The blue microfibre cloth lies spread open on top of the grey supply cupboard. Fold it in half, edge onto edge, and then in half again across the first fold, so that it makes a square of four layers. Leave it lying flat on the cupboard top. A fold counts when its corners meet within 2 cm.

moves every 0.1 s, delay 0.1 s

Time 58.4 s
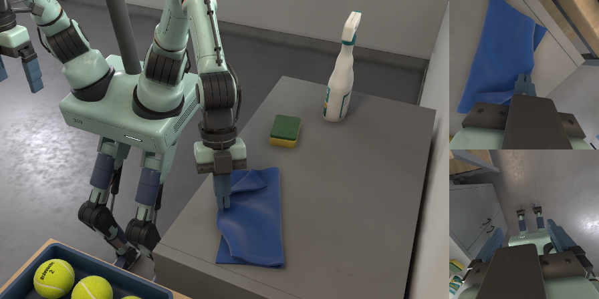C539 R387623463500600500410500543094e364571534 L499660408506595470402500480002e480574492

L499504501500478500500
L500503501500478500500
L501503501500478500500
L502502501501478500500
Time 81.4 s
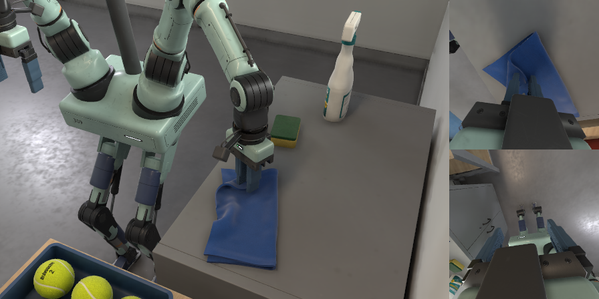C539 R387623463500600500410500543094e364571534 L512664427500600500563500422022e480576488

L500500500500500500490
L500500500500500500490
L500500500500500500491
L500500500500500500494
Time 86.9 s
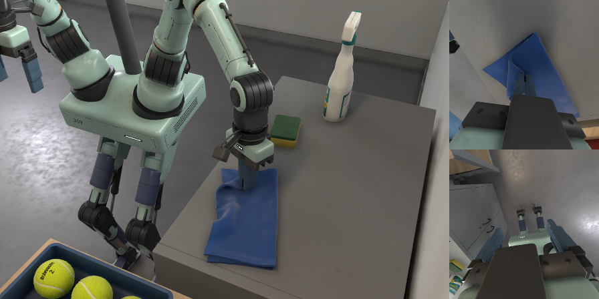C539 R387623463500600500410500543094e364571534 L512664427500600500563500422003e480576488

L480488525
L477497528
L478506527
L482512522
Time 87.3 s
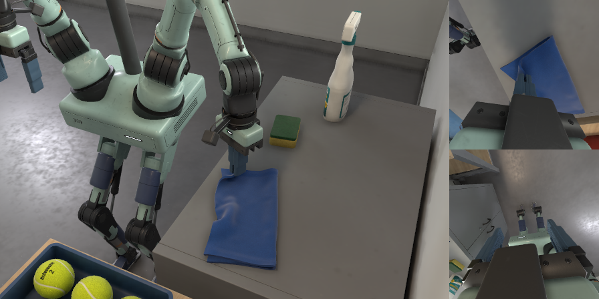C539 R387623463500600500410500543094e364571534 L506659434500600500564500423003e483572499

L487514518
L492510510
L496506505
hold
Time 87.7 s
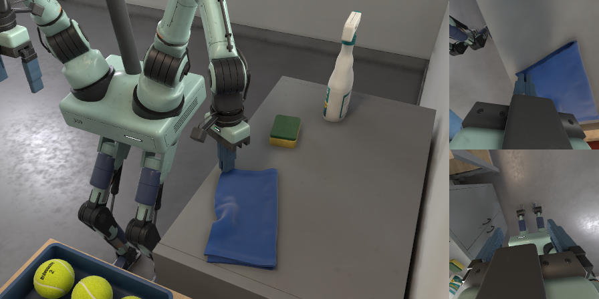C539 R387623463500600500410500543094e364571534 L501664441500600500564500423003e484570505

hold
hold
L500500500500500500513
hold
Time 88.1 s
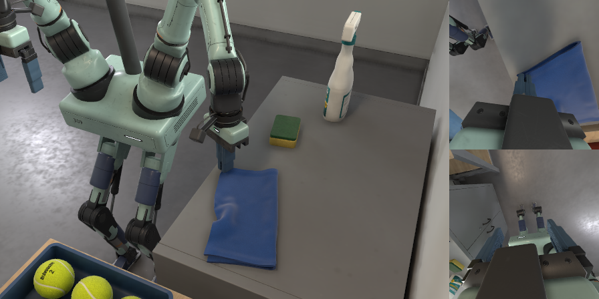C539 R387623463500600500410500543094e364571534 L500664441500600500564500423003e484570505

hold
hold
L500498500500501500500
L500492499500503500500
L501485499499506500500
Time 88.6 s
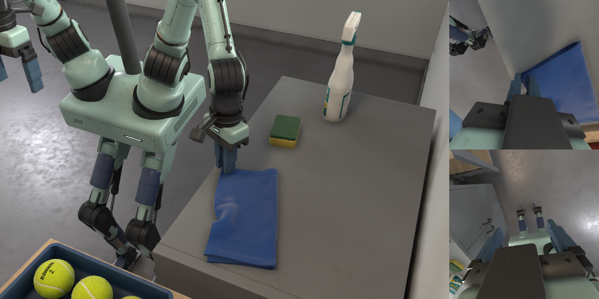C539 R387623463500600500410500543094e364571534 L500664441500600500563500422016e484570505

L501481499498512499500
L503481499497517499505
L504481499496521499500
L506482499496522499506
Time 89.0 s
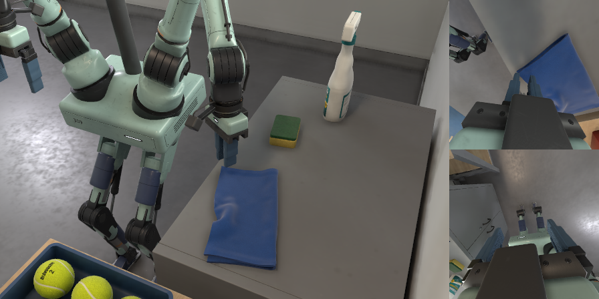C539 R387623463500600500410500543094e364571534 L501658441501600497551497414021e485570509

L510487499496523499500
L513493499496523498504
L515501499496523499500
L514507500496523499500e507502504
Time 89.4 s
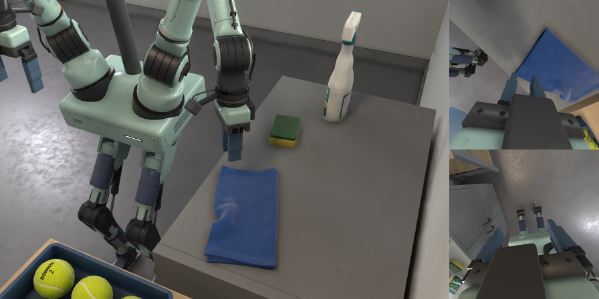C539 R387623463500600500410500543094e364571534 L504654441501600492525492404030e487569513

L512512501496522499500
L509514501496521499500
L507514501497517499500
L505512500497513499500
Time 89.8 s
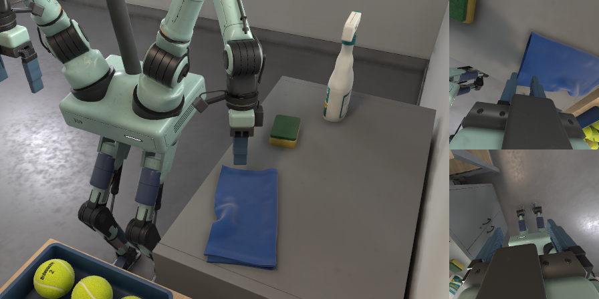C539 R387623463500600500410500543094e364571534 L508657441499599487499487401030e489570514

L502508500498508499500
L501504500
hold
hold
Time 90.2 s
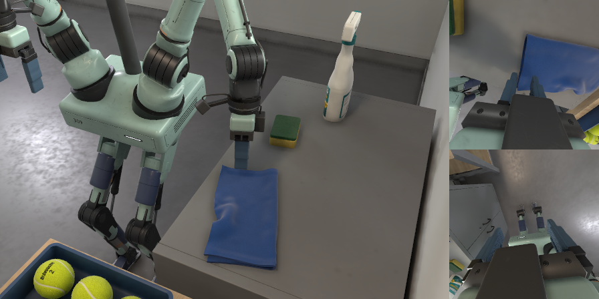C539 R387623463500600500410500543094e364571534 L509660441499599485490485402030e490570514

L501501500
L504507500
L508513499
L510517499
L510517499
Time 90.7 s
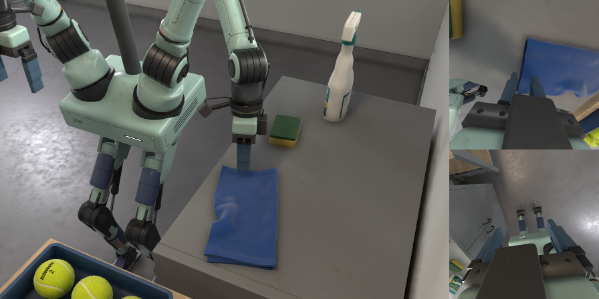C539 R387623463500600500410500543094e364571534 L511663441499599485490485402030e489570512

L507515499
L503514500
L501511500
L500510501
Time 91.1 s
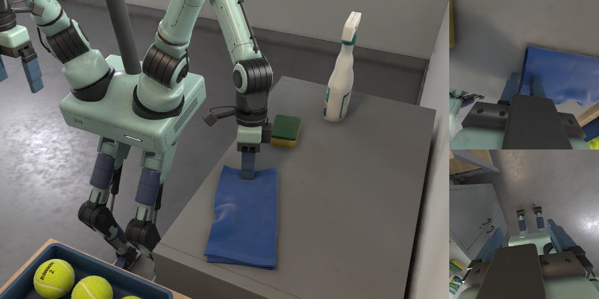C539 R387623463500600500410500543094e364571534 L513667440499599485490485402030e488571507

L500508500
L500506500501500500470
L500504500
L500503500
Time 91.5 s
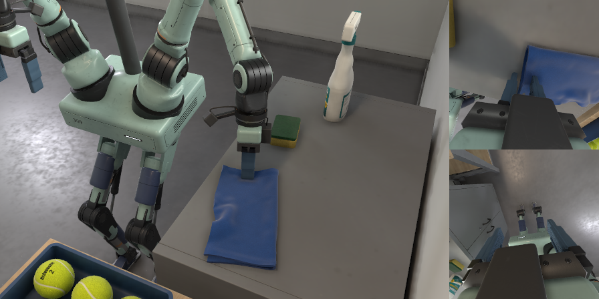C539 R387623463500600500410500543094e364571534 L513667440499599486490486402014e487571507

hold
hold
hold
hold
L499504502501500501500
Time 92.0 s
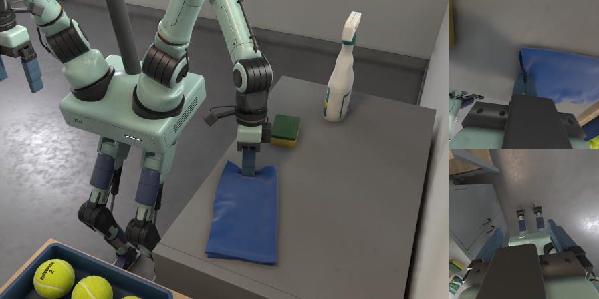C539 R387623463500600500410500543094e364571534 L513667440499599485490485402005e488571507

L499503501
L499497498
L498489494502500501500
L497479484503500500500
L496473475503500500500
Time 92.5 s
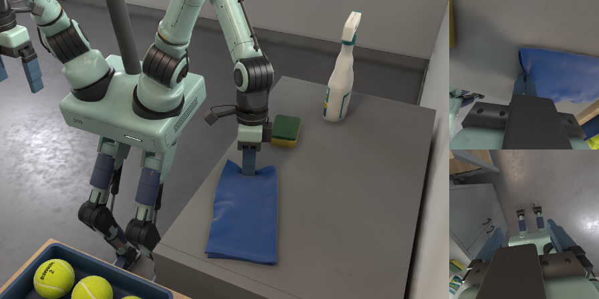C539 R387623463500600500410500543094e364571534 L513666439498599486490486402005e488571507

L495472465503500499500
L495474458503500499500
L495478453504500499500
L495483450504500499500
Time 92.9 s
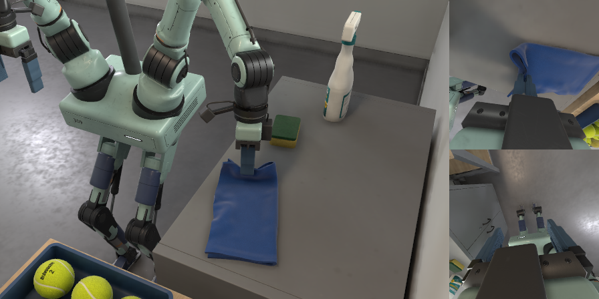C539 R387623463500600500410500543094e364571534 L512656429499599489490489401005e483572499

L494489448504500499500
L493495447504500499500
L493504449504500499500
L493511453
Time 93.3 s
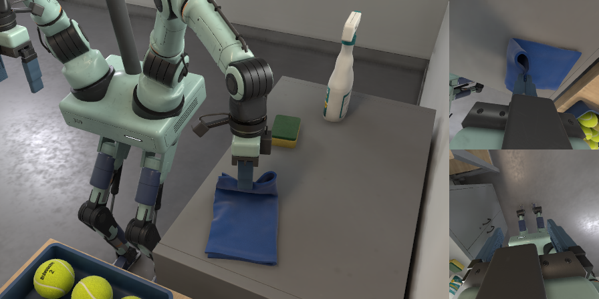C539 R387623463500600500410500543094e364571534 L510651411500600494490495401005e474581479

L494516460
L495515469500500500500
L497511481
hold
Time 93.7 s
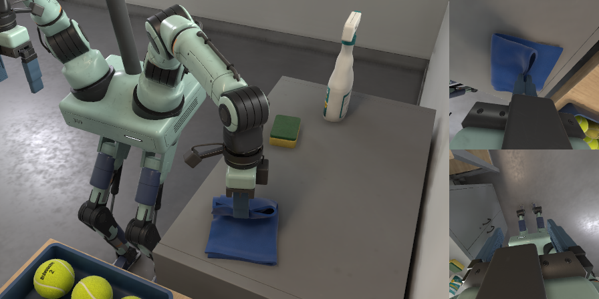C539 R387623463500600500410500543094e364571534 L507656396501600497490497401005e473595465

hold
hold
hold
L499502494
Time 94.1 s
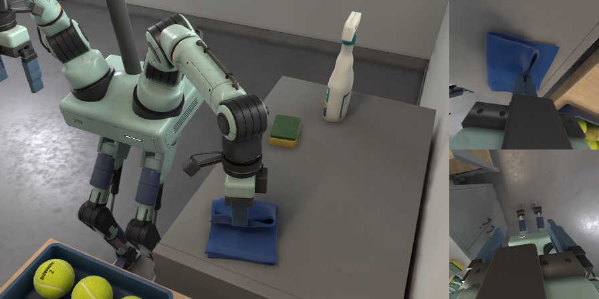C539 R387623463500600500410500543094e364571534 L507657394501600497490497401005e473597463

L498505488501500499500
L497510483
L497513483
L498515487
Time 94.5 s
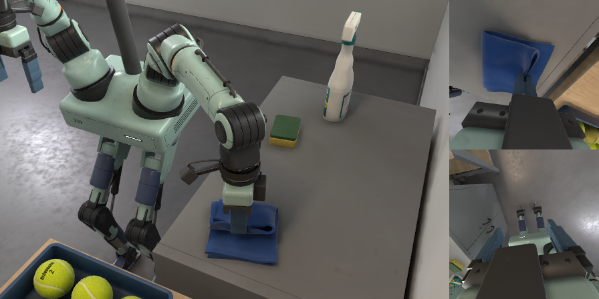C539 R387623463500600500410500543094e364571534 L506659390501600498490498401005e474601460

L498514492500500500514
L499510496
hold
L500502499500500500497
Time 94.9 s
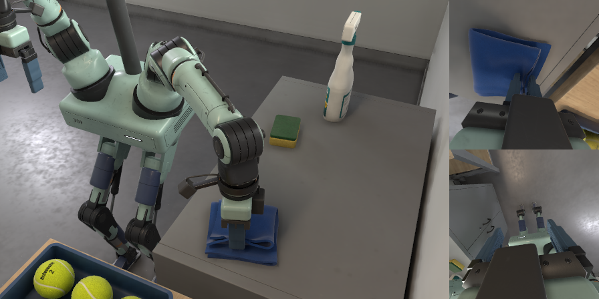C539 R387623463500600500410500543094e364571534 L506663387501600498490498401019e475607457

hold
hold
L500498500499500500505
L501486500498500500500
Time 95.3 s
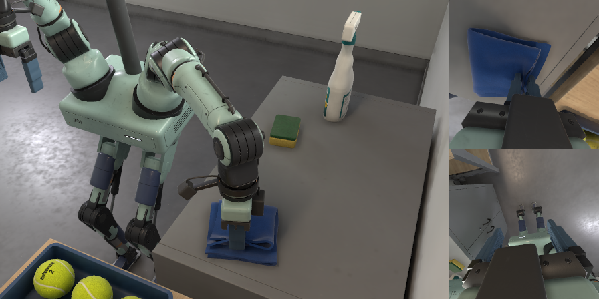C539 R387623463500600500410500543094e364571534 L506663387501600498490498401016e475607457

L501473500497500499505
L502462501496500499500
L501462503496500499500
L501473503
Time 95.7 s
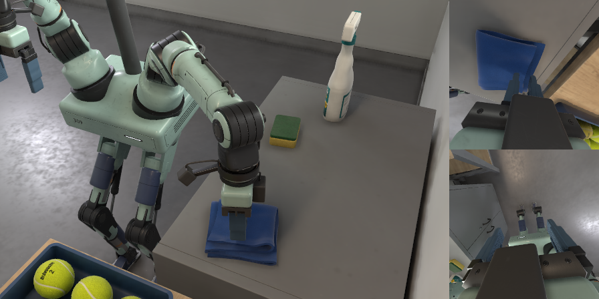C539 R387623463500600500410500543094e364571534 L506654387502600494490494401022e475604459

L500486502
hold
hold
hold
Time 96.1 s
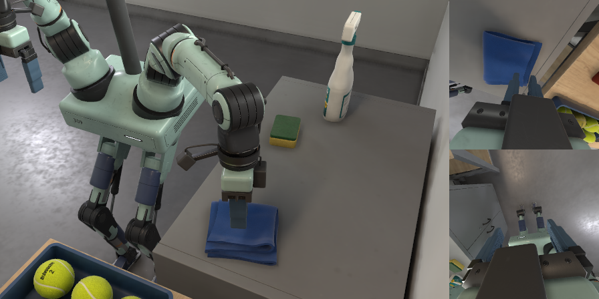C539 R387623463500600500410500543094e364571534 L506649388503600492490493401022e475602460

L500508499
L500517498501500500500
L499524497502500500500
L499526498
L499525499502499500500
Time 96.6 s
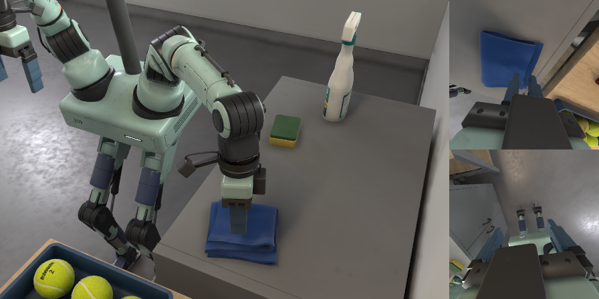C539 R387623463500600500410500543094e364571534 L506654387503600493489494401022e475603460

L499522500
L500514500
L500507500
hold
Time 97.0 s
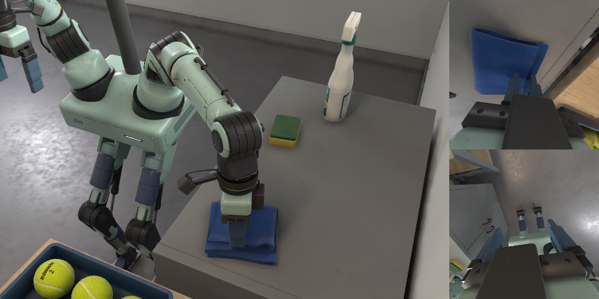C539 R387623463500600500410500543094e364571534 L506661387502600495490495401022e474605458

hold
hold
L500501500
L500505499500501501500
L500509498
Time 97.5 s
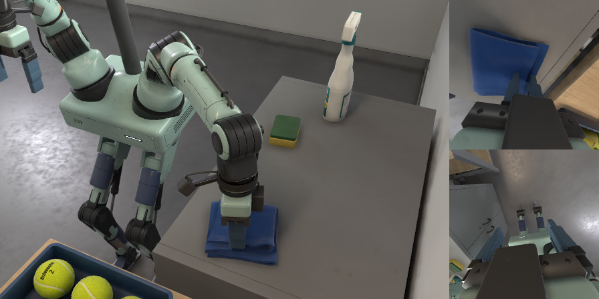C539 R387623463500600500410500543094e364571534 L506662387503600495490495401022e474604458

L500511498
L500509499
L499506500
hold
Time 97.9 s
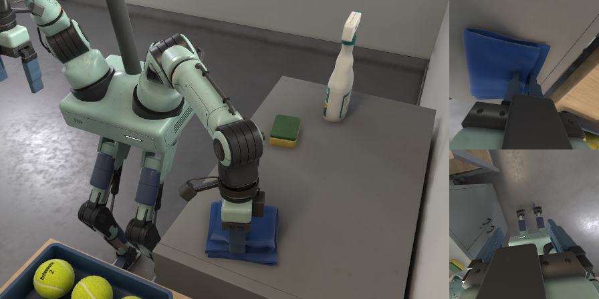C539 R387623463500600500410500543094e364571534 L506665387502600495490495401022e474606458

L500502501
L500502503500500500490
L500502505
L501502507500500500490
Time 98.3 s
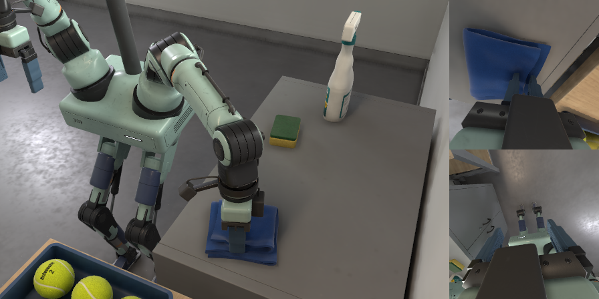C539 R387623463500600500410500543094e364571534 L506665387502600495489495401013e474605458

L501502505500500500494
L501502503500500500494
hold
hold
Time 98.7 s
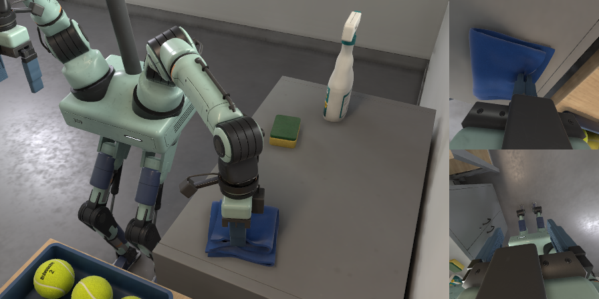C539 R387623463500600500410500543094e364571534 L506665389502600494489494401005e473602460

L500502501
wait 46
L500493500501500501500
L500486499502500501500
L500484496
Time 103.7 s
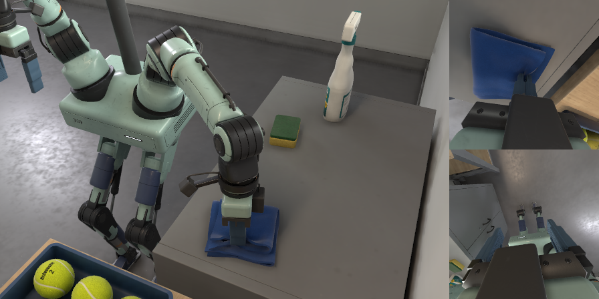C539 R387623463500600500410500543094e364571534 L506664389501600495490495401004e473602460

L499490493
L500501492
L499510493
L500511496
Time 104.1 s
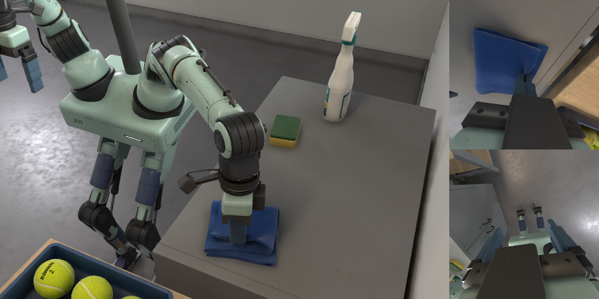C539 R387623463500600500410500543094e364571534 L506661387501600496490496401004e475606458

hold
L500502500
hold
hold
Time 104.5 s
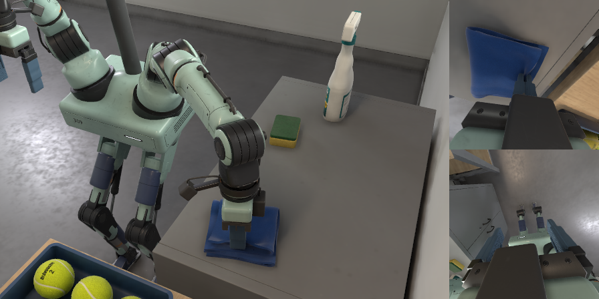C539 R387623463500600500410500543094e364571534 L506663386501600496490496401004e476608457

L499501498499500499500
L498501496
L498500496499500499500
L499500498499500499516
hold
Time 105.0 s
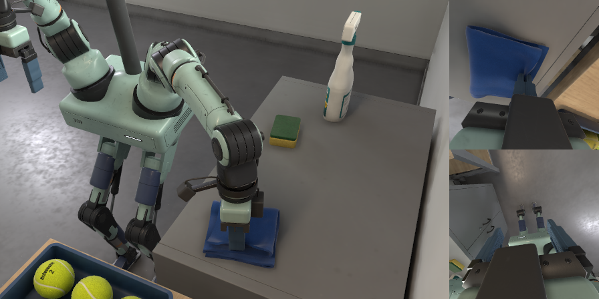C539 R387623463500600500410500543094e364571534 L505663385502600495489495401004e475608457

L500500500500500500500
hold
L500499500
L500492501
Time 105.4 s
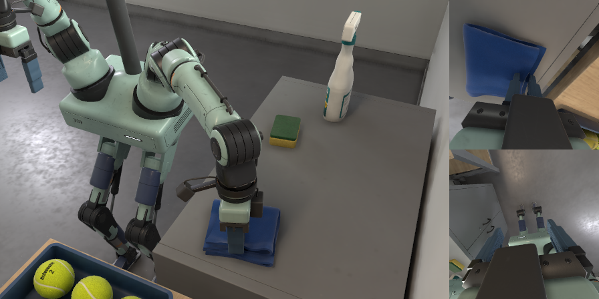C539 R387623463500600500410500543094e364571534 L505663385502600495489495401020e475608457

L499483502499500500500
L497474504499500500505
L496470506499500500500
L494472509
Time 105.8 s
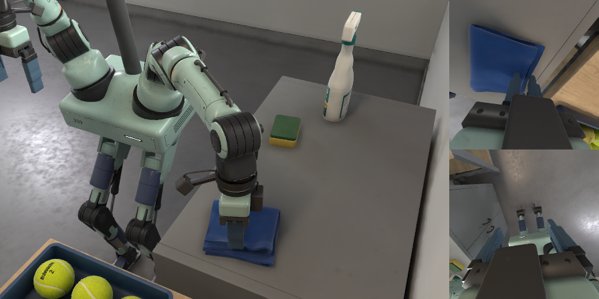C539 R387623463500600500410500543094e364571534 L505659385502600494489494401020e475606458

L494477509499500499497
L495485507
L497492504
hold
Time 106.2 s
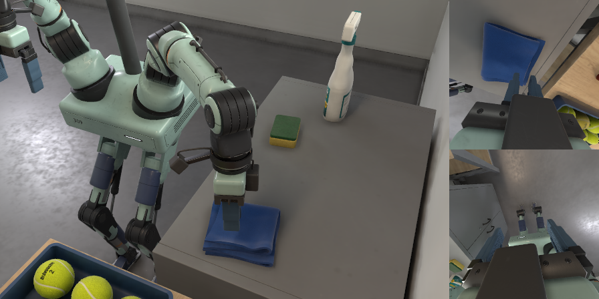C539 R387623463500600500410500543094e364571534 L503650388503600493489493401022e473600461

hold
hold
hold
hold
L502508497503501497504
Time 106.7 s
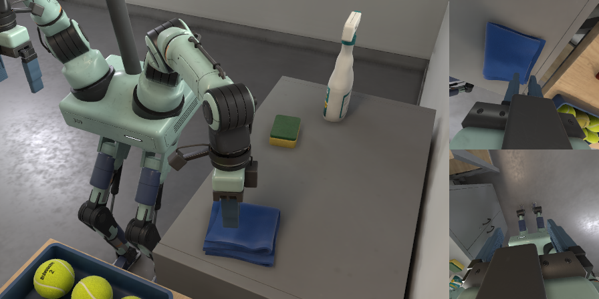C539 R387623463500600500410500543094e364571534 L503649389503600493489493401022e473599462

L504516495505502494509
L506525493508502492500
L506527493508503491500
L505526495507502492500
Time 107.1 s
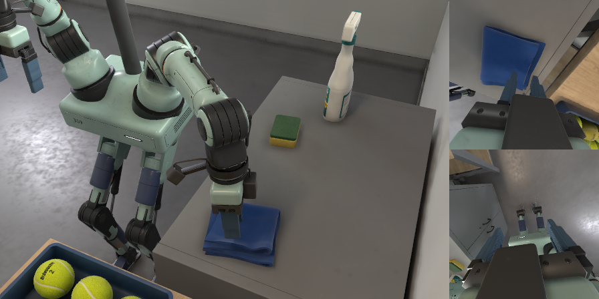C539 R387623463500600500410500543094e364571534 L504655387510600499487500401031e473605458

L502521497505502494500
L501513499
hold
hold
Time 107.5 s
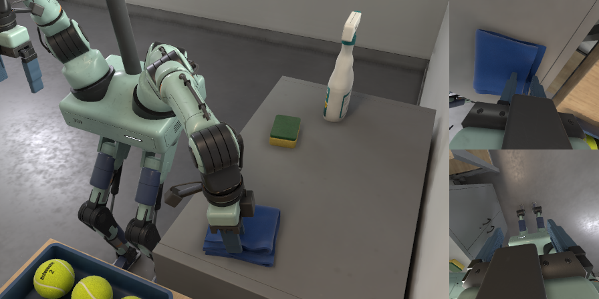C539 R387623463500600500410500543094e364571534 L505662386516599505485507401031e473613454

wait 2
L499502500
L499506500500501499500
L499508500
L500508500
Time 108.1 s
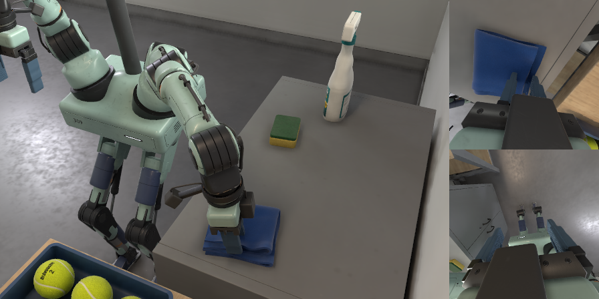C539 R387623463500600500410500543094e364571534 L505663386516599505485507401031e472613454

L500506500
L500505500
L500504502500500500490
L501502504500500500490
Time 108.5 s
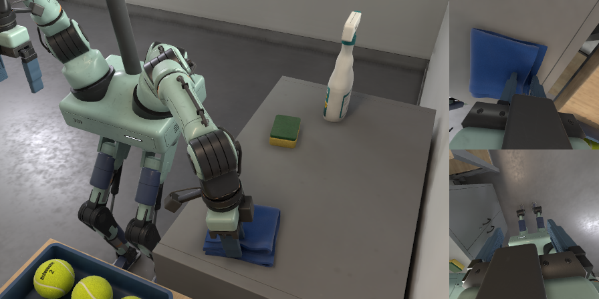C539 R387623463500600500410500543094e364571534 L505665386517598504485507401031e471612454

L501501507500500500490
L501502509500500500490
L501502509500500500490
L501502505500500500494
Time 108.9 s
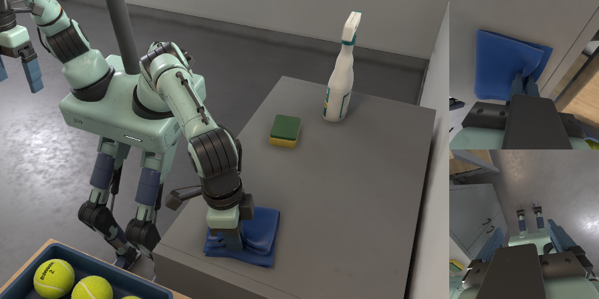C539 R387623463500600500410500543094e364571534 L505665388517598504485507401012e469608456

L501502502500500500495
hold
hold
L500493500498500501500
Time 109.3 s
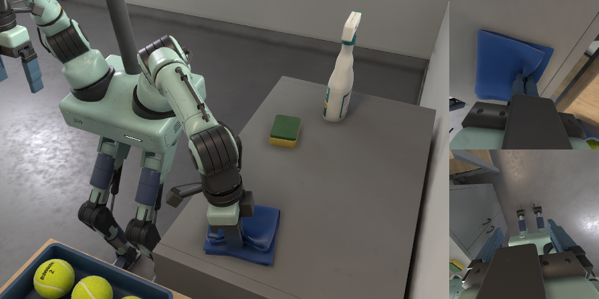C539 R387623463500600500410500543094e364571534 L505665389517598504484507401009e469606457

L500484499496500501500
L500476497495500502500
L500475496495500501500
L500482497
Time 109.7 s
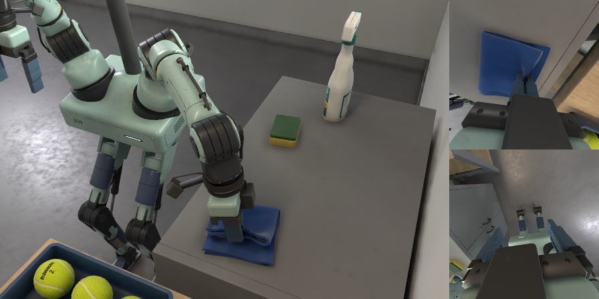C539 R387623463500600500410500543094e364571534 L505660389516599500484503401009e469603458

hold
L500497500499500500500
hold
L500500500
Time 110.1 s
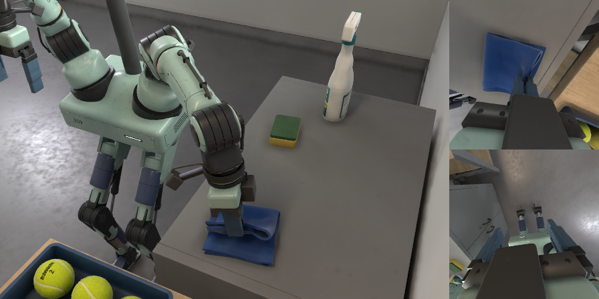C539 R387623463500600500410500543094e364571534 L505656388515599498484500401009e470602459

hold
L500501499
L500503496
L499506493
L499510491
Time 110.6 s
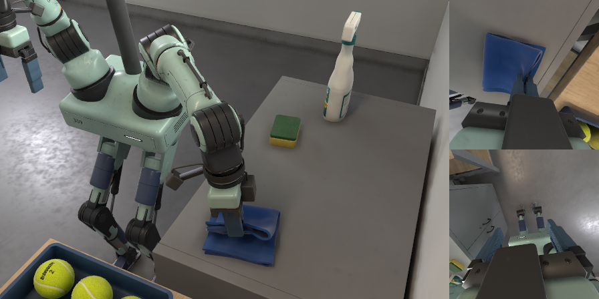C539 R387623463500600500410500543094e364571534 L505656388516599497484500401009e470602459

L500513492
L500515494
L501513496
L501509497
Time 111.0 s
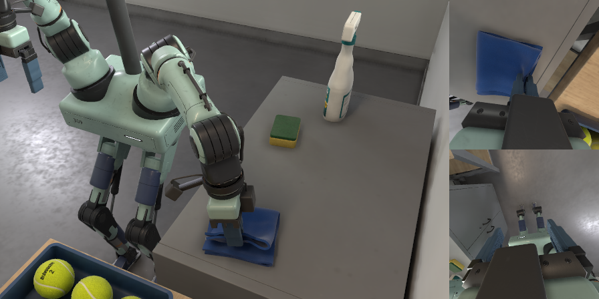C539 R387623463500600500410500543094e364571534 L505660385516599498484500401009e470606457

hold
L500501499
hold
hold
L500500499500501500511
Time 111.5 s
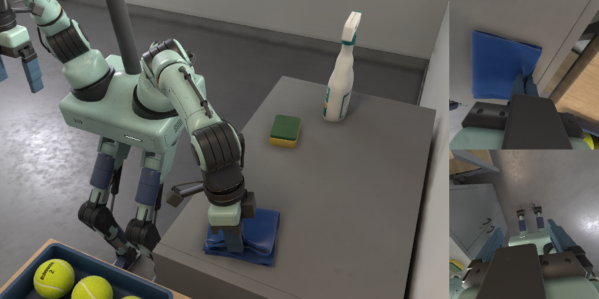C539 R387623463500600500410500543094e364571534 L505663384516599498484500401009e470608456

L499499498500501500512
L499494498
L499487499
L499478502
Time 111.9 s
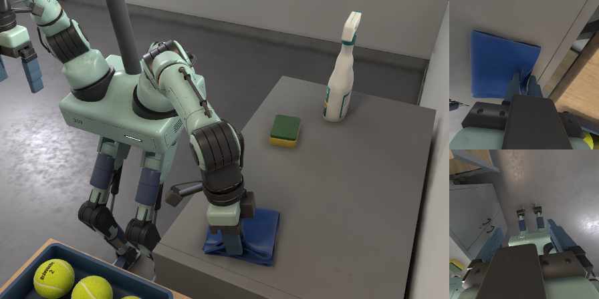C539 R387623463500600500410500543094e364571534 L505662384516599497483500401021e471608456

L499473505
L499472509
L498475511500500500504
L498484509
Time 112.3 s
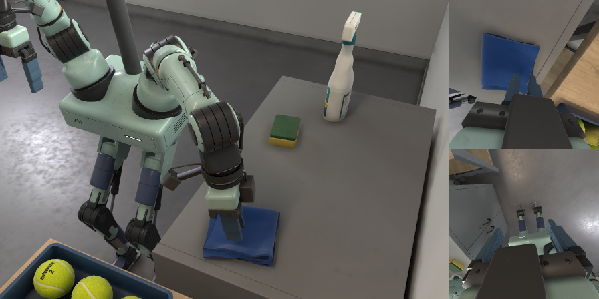C539 R387623463500600500410500543094e364571534 L505653386515599497483500401023e471606457

L499491505500500500497
hold
hold
hold
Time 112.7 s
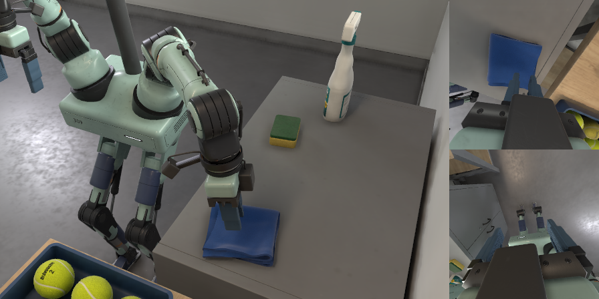C539 R387623463500600500410500543094e364571534 L504650388515599497484500401022e471602459

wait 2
L493502489498500502492
L487505479495499505485
L480511471492498508500
L478518470490498509500
